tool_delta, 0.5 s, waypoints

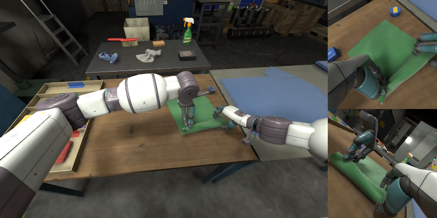R 309 564 377, -8 96 28, -41 -29 86, 47, tips 21 25 153, 30 92 155, 6 92 155. L 135 557 358, 14 83 -53, 5 -54 -84, 0, tips 23 -45 154, 31 -66 154, 6 -64 153. Base. Head -6 50. Camera 1406, 0 77 64, 100 0 0

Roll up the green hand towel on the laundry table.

R500499513504501500506t500496500i500502500m500502500 L500500500499500500500t502471488i498517493m501505498 B500500500
